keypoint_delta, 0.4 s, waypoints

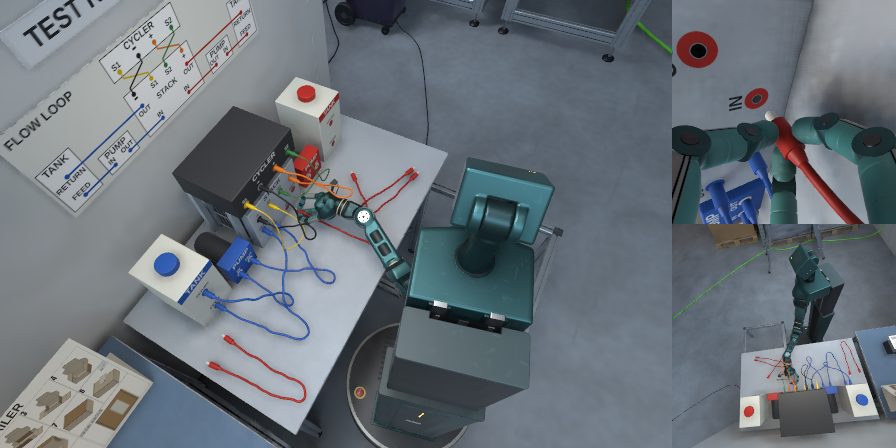R -196 1189 747, -83 54 17, 37 74 -57, 12, tips 0 -13 149, 14 8 151, -12 7 151. Base. Camera 2055, -6 86 50, 100 6 0

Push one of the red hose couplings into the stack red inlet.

R495501499505509494496492508t500510494i475487483m525488483 B500500500
